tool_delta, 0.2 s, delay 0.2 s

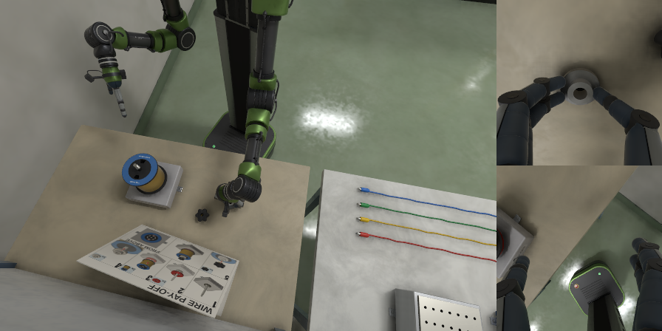R -533 770 613, -23 94 -26, -52 11 85, 126, tips 0 -75 146, 12 74 147, -12 74 147. L -84 951 246, 0 100 0, -98 0 21, 34, tips 0 26 145, 12 -25 147, -12 -26 147. Base. Camera 1836, -1 92 39, 100 1 0

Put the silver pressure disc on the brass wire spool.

R500500500t500500500i500500500m500500500 L500501486500500500485t500490497i500508498m500508498 B500500500
